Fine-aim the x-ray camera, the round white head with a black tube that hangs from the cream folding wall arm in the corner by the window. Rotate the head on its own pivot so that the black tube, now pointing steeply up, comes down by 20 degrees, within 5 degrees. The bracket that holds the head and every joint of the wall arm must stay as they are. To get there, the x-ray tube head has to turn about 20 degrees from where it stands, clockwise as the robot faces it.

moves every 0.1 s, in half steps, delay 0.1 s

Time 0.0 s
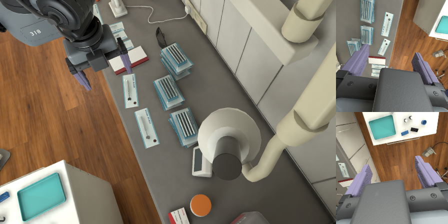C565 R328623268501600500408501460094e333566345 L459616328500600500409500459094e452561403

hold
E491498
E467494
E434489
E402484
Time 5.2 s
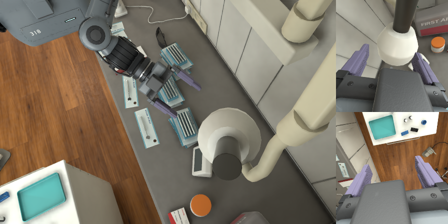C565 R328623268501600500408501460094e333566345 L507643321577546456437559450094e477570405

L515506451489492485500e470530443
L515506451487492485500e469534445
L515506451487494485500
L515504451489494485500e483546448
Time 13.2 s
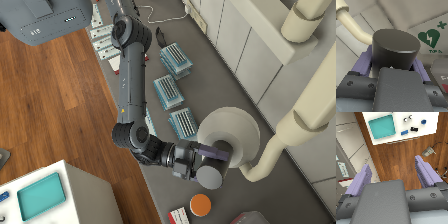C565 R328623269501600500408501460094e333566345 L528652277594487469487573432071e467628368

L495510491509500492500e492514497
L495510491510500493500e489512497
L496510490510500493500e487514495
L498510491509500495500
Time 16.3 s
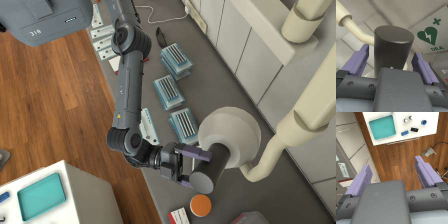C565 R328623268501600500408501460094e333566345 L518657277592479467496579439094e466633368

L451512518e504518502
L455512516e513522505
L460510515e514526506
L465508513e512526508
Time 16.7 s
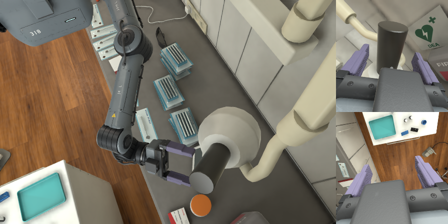C565 R328623268501600500408501460094e333566345 L508660280592480467495579439094e467637368

L473508511e512524508
L481504509e511518506
L488502505e510512505
hold
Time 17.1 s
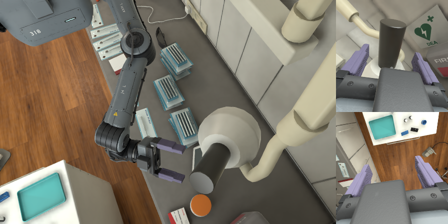C565 R328623268501600500408501460094e333566345 L501661283592479467496579439094e470642370

hold
hold
L499500501
hold
hold
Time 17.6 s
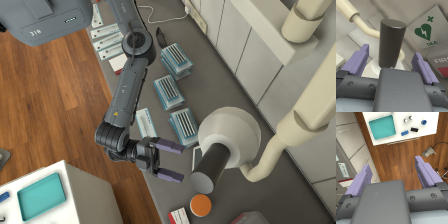C565 R328623268501600500408501460094e333566345 L501661283592479467496579439094e470643370

hold
hold
hold
hold
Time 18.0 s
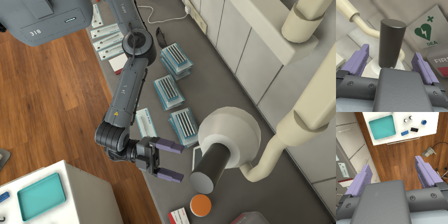C565 R328623268501600500408501460094e333566345 L501661283592479467496579439094e470643370

hold
hold
hold
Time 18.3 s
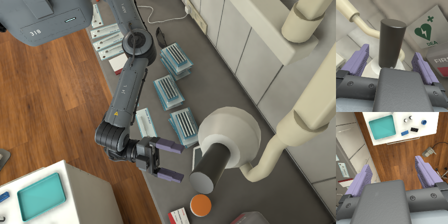C565 R328623268501600500408501460094e333566345 L501661283592479467496579439094e470643370

hold
hold
hold
hold
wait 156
done
